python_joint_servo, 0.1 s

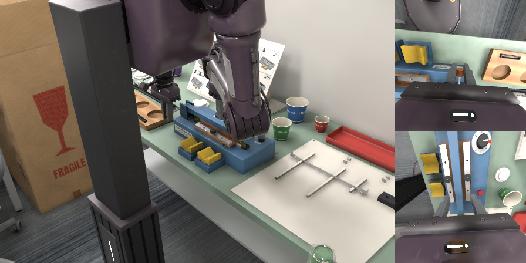R joints 7 2 -59 96 42 -101 110, 335 50 152, 0 0 -100, 100 -5 0, 50. L joints 46 68 -99 116 -48 -34 122, 258 268 90, 0 0 -100, 5 100 0, 17. Torso joints 947. Base. Camera -478 -742 779, 56 65 -52, 73 -68 -6
right.servo_j([0.124, 0.039, -1.034, 1.683, 0.732, -1.757, 1.926])
right.gripper.move(0.050)
left.servo_j([0.811, 1.195, -1.728, 2.025, -0.832, -0.586, 2.138])
left.gripper.move(0.017)
torso.move(0.947)
base.move(0.000, 0.000, 0.000)

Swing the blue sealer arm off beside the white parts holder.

right.servo_j([0.137, -0.002, -1.052, 1.632, 0.732, -1.746, 1.942])
right.gripper.move(0.043)
left.servo_j([0.812, 1.218, -1.727, 2.037, -0.830, -0.579, 2.126])
left.gripper.move(0.000)
